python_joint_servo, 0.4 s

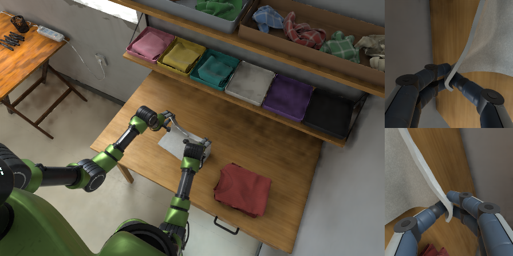R joints -14 9 90 2 -80 27, 659 -117 897, 83 -8 -55, 51 -26 82, 0, tips 0 -7 146, 12 5 148, -12 5 147. L joints -8 17 80 1 -81 -4, 708 119 899, 81 -18 -56, -55 11 -83, 0, tips 0 6 146, 12 -5 146, -12 -4 146. Torso joints 687. Base. Camera 121 -303 2017, 45 22 -86, 46 -89 1
right.servo_j([-0.237, 0.151, 1.572, 0.032, -1.388, 0.468])
right.gripper.move(0.000)
right.move_thumb(0.000, -0.007, 0.146)
right.move_index(0.012, 0.005, 0.148)
right.move_middle(-0.012, 0.005, 0.147)
left.servo_j([-0.144, 0.291, 1.399, 0.025, -1.409, -0.070])
left.gripper.move(0.000)
left.move_thumb(0.000, 0.006, 0.146)
left.move_index(0.012, -0.005, 0.146)
left.move_middle(-0.012, -0.004, 0.146)
torso.move(0.687)
base.move(0.000, 0.000, 0.000)

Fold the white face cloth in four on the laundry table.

right.servo_j([-0.237, 0.150, 1.573, 0.028, -1.398, 0.459])
right.move_thumb(0.000, 0.010, 0.138)
right.move_index(0.012, -0.009, 0.141)
right.move_middle(-0.012, -0.007, 0.142)
left.servo_j([-0.150, 0.285, 1.404, 0.013, -1.411, -0.055])
left.move_thumb(0.000, -0.011, 0.137)
left.move_index(0.012, 0.007, 0.141)
left.move_middle(-0.012, 0.008, 0.141)
